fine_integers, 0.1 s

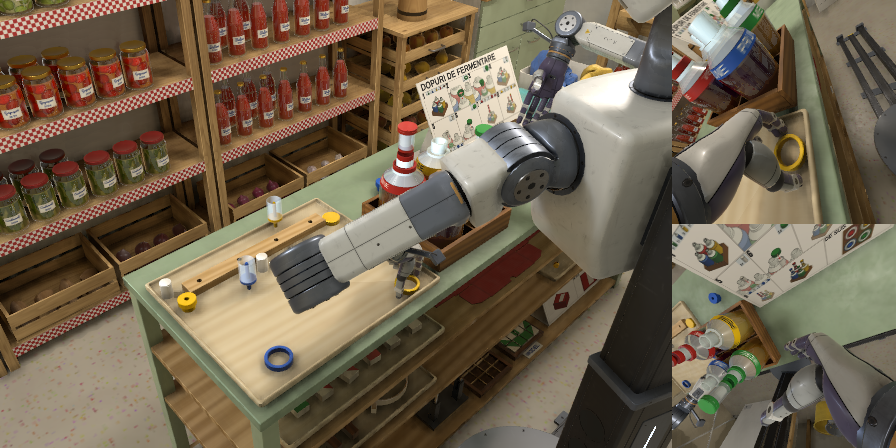R 576 -223 269, -58 75 -33, 37 -13 -92, 96, tips 15 -12 123, 21 106 124, 4 106 125, -13 107 122, -28 104 102. L 339 223 22, 0 0 -100, -66 75 0, 71, tips 15 -4 124, 24 -90 126, 6 -90 126, -10 -40 66, -21 -39 60. Base. Camera -549 753 963, 74 -30 -61, -37 -93 0
57593,-22318,26930,-17457,-8080,3004,9600,1496,-1197,12309,2111,10566,12424,396,10619,12530,-1254,10669,12162,-2813,10437,10222,33883,22278,2215,11144,-29334,28,7069,1475,-404,12445,2363,-8966,12556,643,-8981,12556,-1010,-4030,6589,-2145,-3939,5959,0,0,0

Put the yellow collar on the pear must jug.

57605,-22317,26933,-17463,-8077,3011,9600,1493,-1193,12310,2112,10562,12425,393,10616,12531,-1256,10666,12164,-2814,10435,10223,33884,22274,2223,11148,-29332,30,6227,1475,-904,12445,2363,-8566,12556,643,-8481,12556,-1011,-3974,6533,-2081,-3950,5911,-2,8,1
